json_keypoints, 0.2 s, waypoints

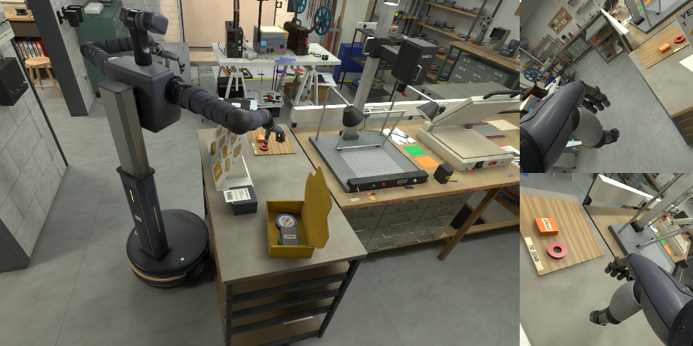R 369 -505 1024, 0 0 -100, 97 -25 0, 76, tips 15 1 124, 21 93 125, 4 93 125, -12 93 122, -27 94 107. L 444 210 1200, 13 -11 -99, -75 64 -17, 44, tips 15 -17 124, 21 -76 125, 4 -76 125, -13 -76 121, -28 -79 110. Base. Camera -805 -1044 1860, 69 35 -63, 50 -86 8
{"right": {"points": [369.5, -504.3, 1144.2, 322.5, -492.8, 1024.2, 416.0, -516.5, 1024.1], "thumb": [15.0, 1.3, 124.3], "index": [20.9, 92.8, 125.3], "middle": [4.2, 92.8, 125.3], "ring": [-12.0, 93.0, 122.0], "little": [-27.2, 93.8, 107.5]}, "left": {"points": [428.3, 223.2, 1318.5, 420.3, 230.1, 1194.8, 468.0, 189.4, 1205.8], "thumb": [14.7, -17.3, 124.4], "index": [20.5, -75.7, 124.9], "middle": [3.6, -76.1, 124.7], "ring": [-12.8, -76.4, 121.1], "little": [-27.9, -78.6, 109.5]}, "base": [0.0, 0.0, 0.000]}

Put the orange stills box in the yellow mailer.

{"right": {"points": [391.3, -478.3, 1144.1, 343.4, -474.8, 1024.0, 439.2, -482.6, 1024.1], "thumb": [14.9, 1.7, 124.3], "index": [21.0, 93.4, 125.3], "middle": [4.2, 93.4, 125.3], "ring": [-12.0, 92.8, 122.0], "little": [-27.4, 93.4, 107.5]}, "left": {"points": [428.3, 222.2, 1318.3, 420.3, 229.4, 1194.7, 467.4, 188.6, 1205.4], "thumb": [14.6, -17.3, 123.9], "index": [20.1, -75.8, 124.9], "middle": [3.7, -76.9, 124.7], "ring": [-12.8, -76.0, 121.2], "little": [-28.3, -79.0, 109.5]}, "base": [-0.1, 0.0, 0.000]}
